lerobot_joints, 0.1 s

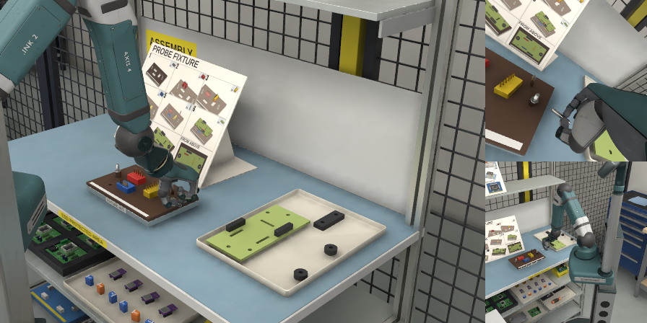R joints 49 37 134 -29 10, 366 -318 898, 8 6 -99, 55 -83 0, 0, tips 18 36 106, 19 54 108, 7 44 67. Torso joints 718. Base. Camera -906 -447 1608, 91 -1 -42, 0 -100 1
{"j1.pos": 48.7, "j2.pos": 37.2, "j3.pos": 134.3, "j4.pos": -28.7, "j5.pos": 9.9, "grip.pos": 0, "thumb_x.pos": 18.0, "thumb_y.pos": 36.2, "thumb_z.pos": 106.5, "index_x.pos": 18.8, "index_y.pos": 54.1, "index_z.pos": 107.8, "middle_x.pos": 6.7, "middle_y.pos": 43.6, "middle_z.pos": 66.9, "t1.pos": 718.1, "forward.pos": 0.0, "left.pos": 0.0, "turn_left.pos": 0.0}

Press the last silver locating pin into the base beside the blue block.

{"j1.pos": 49.4, "j2.pos": 42.3, "j3.pos": 132.5, "j4.pos": -32.0, "j5.pos": 9.6, "grip.pos": 0, "thumb_x.pos": 18.0, "thumb_y.pos": 37.2, "thumb_z.pos": 105.5, "index_x.pos": 19.8, "index_y.pos": 51.5, "index_z.pos": 106.3, "middle_x.pos": 6.6, "middle_y.pos": 44.1, "middle_z.pos": 66.6, "t1.pos": 718.1, "forward.pos": 0.0, "left.pos": 0.0, "turn_left.pos": 0.0}
